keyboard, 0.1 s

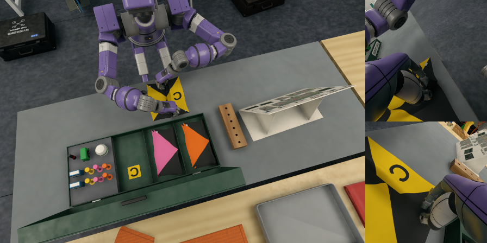R -91 1008 467, 0 100 0, 96 0 29, 6, tips 16 40 122, 21 57 124, 4 67 124, -13 60 122. L -133 1007 651, 0 100 0, 96 0 28, 2, tips 16 -43 123, 21 -66 124, 4 -53 126, -13 -56 121. Base. Camera 1022, -2 93 38, 100 2 0

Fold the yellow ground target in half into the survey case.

R> x6 L> x2
